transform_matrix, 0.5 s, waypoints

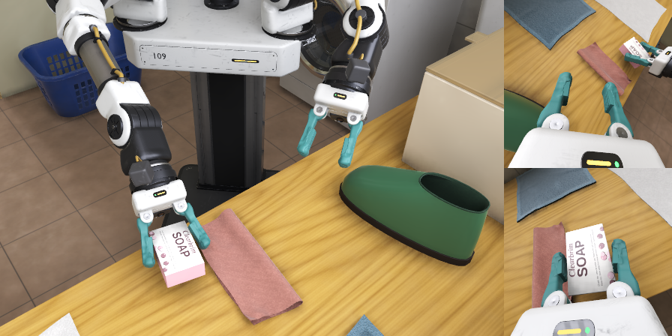R 723 53 920, 73 43 -53, 51 -86 0, 65. L 603 252 1016, 75 -25 -62, -31 -95 0, 45. Camera 1158 204 1467, -75 -8 -66, -10 99 1
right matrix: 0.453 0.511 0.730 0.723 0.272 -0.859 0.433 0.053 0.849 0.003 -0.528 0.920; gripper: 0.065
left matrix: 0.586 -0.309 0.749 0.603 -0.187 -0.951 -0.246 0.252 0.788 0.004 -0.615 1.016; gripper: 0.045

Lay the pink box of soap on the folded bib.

right matrix: 0.433 0.573 0.696 0.708 0.305 -0.819 0.486 0.102 0.849 0.002 -0.529 0.921; gripper: 0.055
